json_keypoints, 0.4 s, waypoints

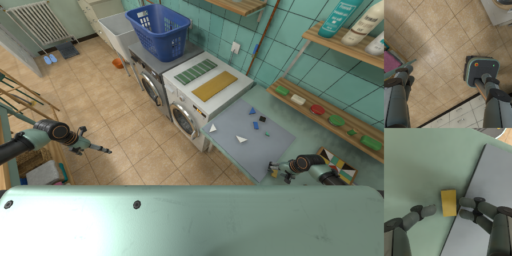R 267 -493 22, 2 3 -100, 48 88 4, 38, tips 0 -28 129, 12 27 131, -12 27 131. L 345 511 157, 0 0 -100, 0 -100 0, 126, tips 0 75 145, 12 -74 147, -12 -74 147. Base. Camera 118 0 801, 50 0 -87, 0 -100 0
{"right": {"points": [265.2, -496.9, 141.7, 253.4, -518.3, 20.6, 281.4, -467.4, 22.9], "thumb": [0.0, -28.4, 129.5], "index": [11.5, 26.9, 130.8], "middle": [-11.5, 26.8, 130.9]}, "left": {"points": [345.6, 511.5, 277.2, 345.3, 438.3, 157.3, 345.4, 584.4, 157.1], "thumb": [0.0, 75.1, 145.5], "index": [11.5, -74.1, 146.5], "middle": [-11.5, -74.1, 146.5]}, "base": [0.0, 0.0, 0.000]}

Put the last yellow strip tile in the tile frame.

{"right": {"points": [265.8, -504.2, 128.0, 254.2, -525.3, 7.0, 281.5, -474.7, 9.2], "thumb": [0.0, -28.3, 129.5], "index": [11.5, 27.0, 130.7], "middle": [-11.5, 26.9, 130.8]}, "left": {"points": [345.5, 511.3, 277.4, 345.2, 438.0, 157.5, 345.3, 584.1, 157.3]}, "base": [0.1, 0.1, 0.000]}
